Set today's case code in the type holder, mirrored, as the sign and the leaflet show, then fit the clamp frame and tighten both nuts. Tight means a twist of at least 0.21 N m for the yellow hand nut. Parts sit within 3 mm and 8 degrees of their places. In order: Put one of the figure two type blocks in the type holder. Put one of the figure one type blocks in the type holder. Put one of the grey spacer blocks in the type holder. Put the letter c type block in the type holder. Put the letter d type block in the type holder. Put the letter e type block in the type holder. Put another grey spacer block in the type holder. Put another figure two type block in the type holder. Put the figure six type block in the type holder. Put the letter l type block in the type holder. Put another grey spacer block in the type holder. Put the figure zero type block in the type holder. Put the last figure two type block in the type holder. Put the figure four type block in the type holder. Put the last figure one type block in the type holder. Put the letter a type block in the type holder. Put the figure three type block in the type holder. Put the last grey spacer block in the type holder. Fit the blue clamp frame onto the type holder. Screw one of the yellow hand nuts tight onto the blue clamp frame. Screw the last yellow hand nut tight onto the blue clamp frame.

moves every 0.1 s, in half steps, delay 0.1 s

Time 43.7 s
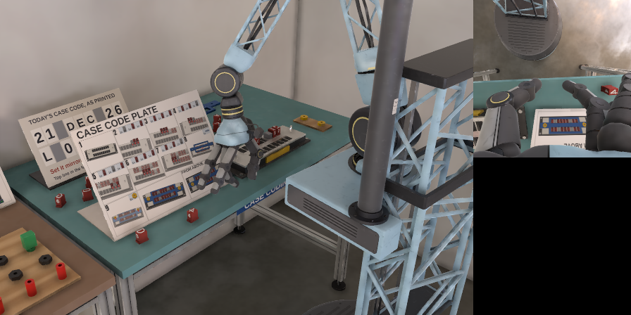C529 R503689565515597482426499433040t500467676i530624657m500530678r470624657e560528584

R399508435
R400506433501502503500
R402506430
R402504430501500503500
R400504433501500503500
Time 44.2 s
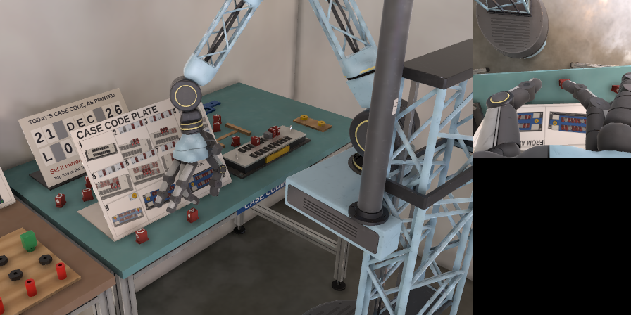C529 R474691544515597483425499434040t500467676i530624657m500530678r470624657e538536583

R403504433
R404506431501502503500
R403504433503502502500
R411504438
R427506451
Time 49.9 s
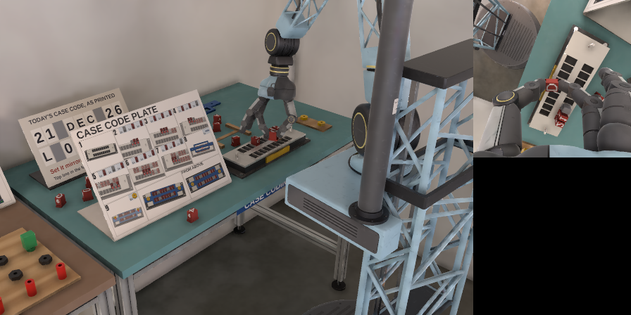C529 R526682628492598480408500540019t500477675i530594676m500519678r470595676e581525587

R475516591502544501500
R482532557502528501500
R490546522
R495540504503502499500
R496524500
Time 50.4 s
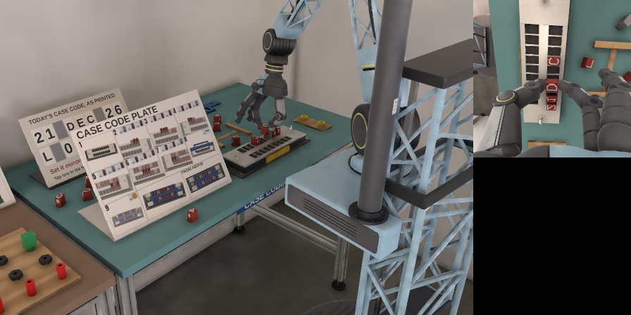C529 R521688647486598484426500567019t500477675i530594676m500519678r470595676e577531601

R498510499
hold
hold
hold
hold
R497502498500504500500
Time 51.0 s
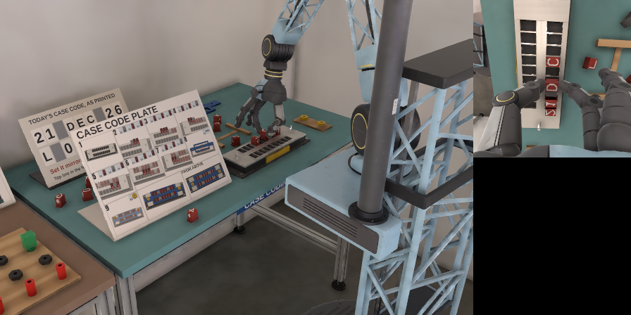C529 R521692647486598485426500567019t500477675i530594676m500519678r470595676e576532603

R495504497497506501500
R498506496
R499508497
R501508498
R500508500
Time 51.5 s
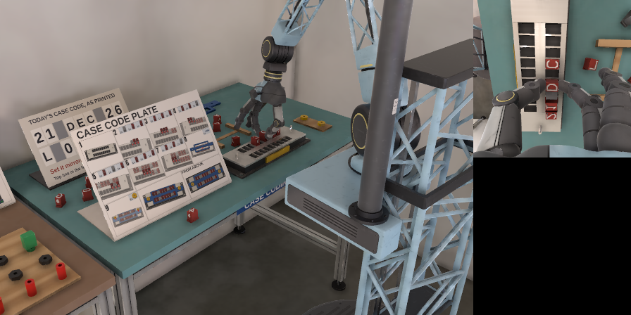C529 R520693647485598484428500569019t500478675i530594676m500519678r470595676e575533604

hold
Rm500484494
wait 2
Rt500504499m500492498
Rt500501500m500500501
Rt500499500m500501500
hold
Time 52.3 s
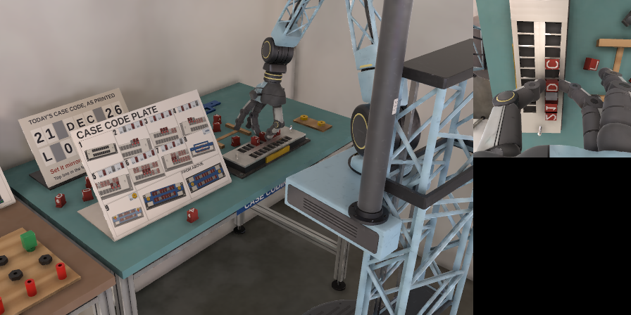C529 R520694647485598484428500569020t500478675i530594676m500521678r470595676e575533605

Rt500499500m500500499
R498502499t500499500m500501500
Rt500496500m500504500
Rt500495500m500504500
Rm500503500
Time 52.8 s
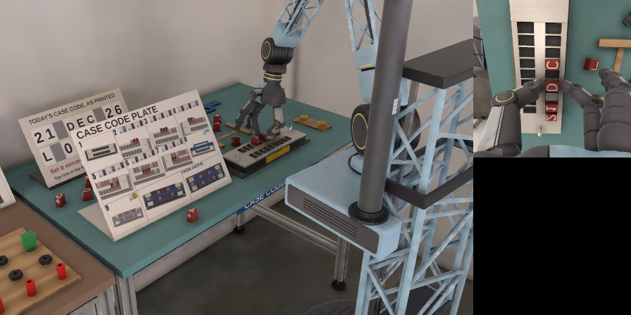C529 R520694647485598484428501569024t500475676i530594676m500523678r470595676e575533605

Rt500499500i500513494m500502500r500512494
R500488500t500498500i500517491m500503500r500519489
R499468502t500495500i500517490m500506500r500523486
R482452510501506498500t500491500i500514490m500509500r500516489
R452442523502512497500t500489500i500513490m500511500r500512491
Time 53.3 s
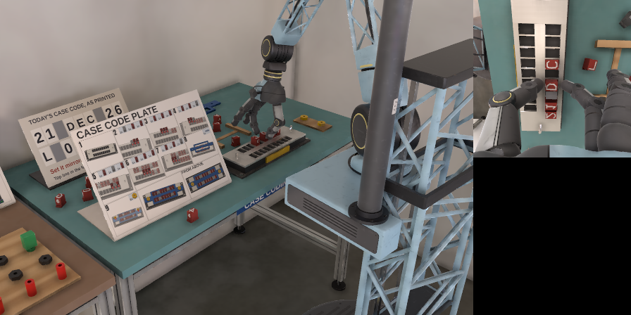C529 R520692647485598484428501569032t500472676i530607671m500527678r470608670e576532603

R422444533502516497500t500489500i500512491m500510500r500507494
R403454535504520498500
R398464536504522498500r500503497
R397466538502524497500i500501499
R395466537502524497500r500501499
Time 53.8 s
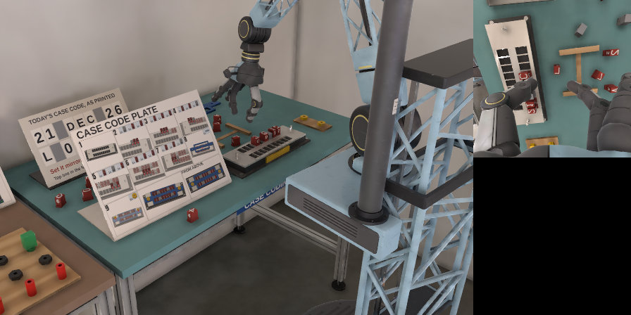C529 R499677655486598489440500580058t500458676i530624657m500540678r470624658e567532599

R390466534504524498500
R388468523505526496500
R390470508503528495500
R392474490503528495500
R395480475505530496500
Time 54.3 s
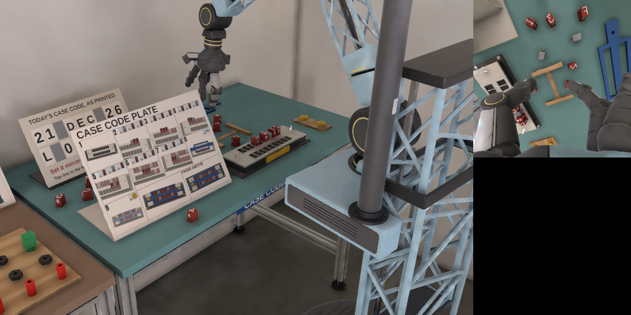C529 R470668662489599494462501593059t500458676i530624657m500540678r470625657e551538601

R397484457505530496500
R402488442503530495500
R409494431502528494500
R419500419502526494500e451514466
R429504411500526496500
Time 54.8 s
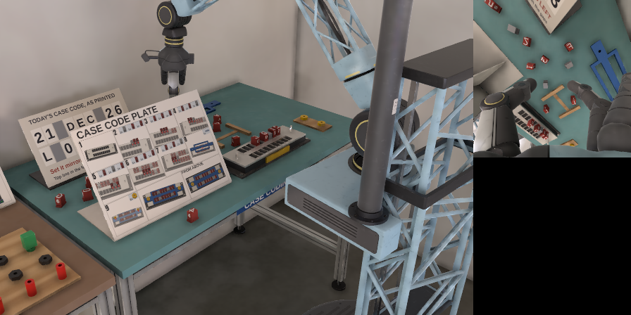C529 R442665650494600499490501599059t500458676i530624657m500540678r470625657e533543594

R436502404500526496500
R439504403500524496500
R438506405500522496500
R446504418499520497500
R456504431499516497500
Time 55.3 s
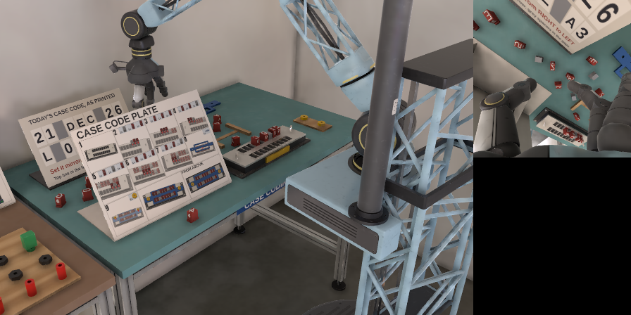C529 R424666624498600500514500599059t500458676i530624657m500540678r470625657e521546582

R469502452499512497500
R481502471498508499500
R488500485
hold
R500500500500500500500
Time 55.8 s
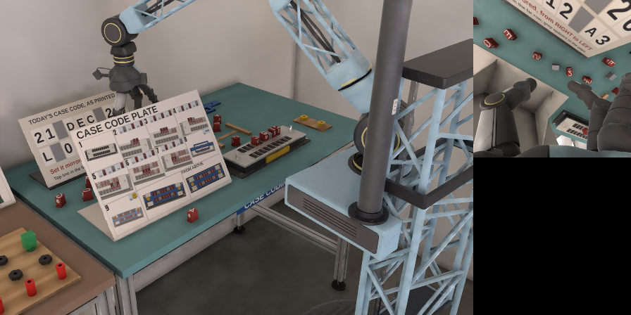C529 R416666612500600500524500597059t500458676i530624657m500540678r470625657e515549576

hold
hold
R500500500
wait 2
R498478499500496500500t500503500m500496500
R494458494502488501500t500505500m500495500
R486452484501462503500m500495500
